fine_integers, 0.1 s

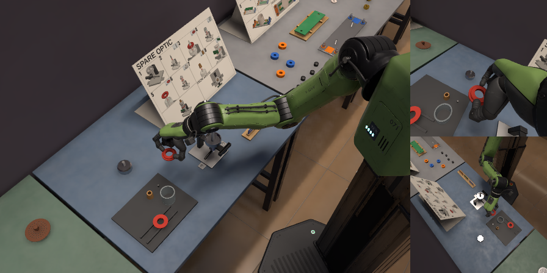R 539 -326 160, 21 16 -96, 59 -81 0, 21, tips 17 21 107, 17 70 108, 6 44 65, -10 42 57. Base. Camera 672 363 1157, -21 -57 -79, -94 35 0
53928,-32574,16010,-28859,-9385,-3884,2084,1688,2144,10709,1716,7012,10830,612,4444,6470,-994,4230,5678,0,0,0

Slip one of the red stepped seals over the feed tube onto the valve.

50885,-34607,18994,-29612,-7239,-3879,551,1654,2490,10576,1786,6503,10668,614,4452,6470,-992,4233,5670,21,0,-6
